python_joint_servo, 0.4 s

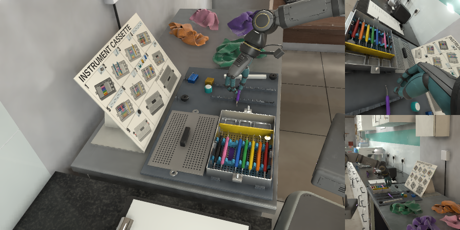R joints 51 13 58 104 21 50 -67, 465 97 87, -2 -6 -100, 48 87 -6, 10, tips 13 28 104, 18 51 105, 4 51 105. Torso joints 480. Base. Camera 189 779 642, 48 -57 -67, -82 -56 -11
arm.servo_j([0.888, 0.230, 1.015, 1.823, 0.363, 0.879, -1.178])
arm.gripper.move(0.010)
arm.move_thumb(0.013, 0.028, 0.104)
arm.move_index(0.018, 0.051, 0.105)
arm.move_middle(0.004, 0.051, 0.105)
torso.move(0.480)
base.move(0.000, 0.000, 0.000)

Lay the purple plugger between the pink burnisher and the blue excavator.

arm.servo_j([1.027, 0.083, 1.007, 1.988, 0.631, 0.680, -1.181])
arm.move_index(0.018, 0.050, 0.105)
arm.move_middle(0.004, 0.050, 0.105)
